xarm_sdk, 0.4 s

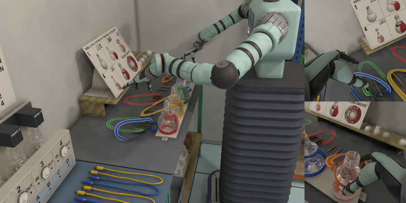R 374 -376 907, -7 49 -87, 99 -6 -11, 81, tips 8 4 106, 22 82 106, 4 132 82. L 539 230 1020, 2 -38 -92, -100 -2 -1, 79, tips 17 -10 107, 22 -74 108, 4 -129 85. Base. Camera 261 1410 1596, 18 -87 -47, -98 -18 -5
right.set_servo_cartesian([374.3, -376.2, 907.0, -172.6, -29.1, 82.8])
right.set_gripper_position(850)
right.move_thumb(8.5, 3.8, 106.2)
right.move_index(21.9, 82.0, 106.4)
right.move_middle(3.6, 131.9, 82.1)
left.set_servo_cartesian([538.9, 230.4, 1019.6, -179.1, -22.5, -89.1])
left.set_gripper_position(834)
left.move_thumb(16.6, -9.9, 107.3)
left.move_index(21.9, -74.0, 108.1)
left.move_middle(3.5, -129.2, 85.5)
base.move(0.0, 0.0, 0.0)

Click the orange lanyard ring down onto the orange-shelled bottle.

right.set_servo_cartesian([374.0, -376.3, 900.3, -172.6, -29.1, 82.8])
right.set_gripper_position(801)
right.move_thumb(10.1, 10.6, 107.1)
right.move_index(21.3, 76.3, 108.5)
right.move_middle(3.4, 132.0, 82.3)
left.set_servo_cartesian([538.8, 230.4, 1019.7, -179.1, -22.5, -89.1])
left.set_gripper_position(831)
left.move_thumb(17.1, -10.2, 107.1)
left.move_index(21.9, -73.8, 108.2)
base.move(0.0, -0.1, 0.0)
